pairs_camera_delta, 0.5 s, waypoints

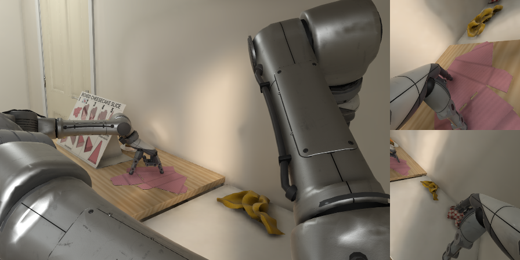R 199 61 511, -6 96 26, 51 -20 84, 104, tips 9 -10 133, 25 112 135, 7 113 135, -11 113 131. L -202 175 1258, -8 96 26, -96 0 -29, 75, tips 9 10 133, 16 -116 133, 6 -47 80, -11 -43 71. Base. Camera 527, 6 -96 -27

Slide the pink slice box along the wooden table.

R: position x=+0 y=+0 z=+1 rotation rx=+0.0 ry=+0.0 rz=-0.1 | L: position x=-40 y=+27 z=-107 rotation rx=+1.1 ry=-20.7 rz=-5.2 grip=-3 thumb thumb_x=+0 thumb_y=+0 thumb_z=+0 index index_x=+1 index_y=+6 index_z=+2 middle middle_x=+0 middle_y=+0 middle_z=+0 ring ring_x=+0 ring_y=+0 ring_z=+0 | base forward=+0 left=+0 turn_left=+0.0
